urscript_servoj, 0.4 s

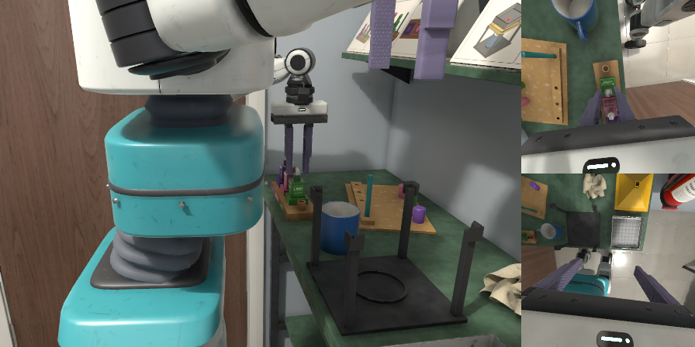R joints 103 32 -58 122 -57 115 -79, 277 -126 400, 0 0 -100, 0 -100 0, 128. L joints -27 50 29 135 61 -111 -65, 253 405 111, 0 0 -100, -100 -10 0, 30. Torso joints 405. Base. Camera 101 -575 427, 6 95 -32, 100 -6 1
servoj([1.7988, 0.5587, -1.0039, 2.1327, -0.9921, 2.0112, -1.3770]) # right
rq_move(0) # right
servoj([-0.4656, 0.8692, 0.5101, 2.3484, 1.0655, -1.9368, -1.1301]) # left
rq_move(195) # left
set_torso([0.405])
set_base([0.000, 0.000, 0.0000])

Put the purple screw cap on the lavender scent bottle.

servoj([1.7999, 0.5580, -1.0035, 2.1315, -0.9911, 2.0119, -1.3770]) # right
servoj([-0.4729, 0.8947, 0.5216, 2.3545, 1.0920, -1.9346, -1.0848]) # left
rq_move(189) # left
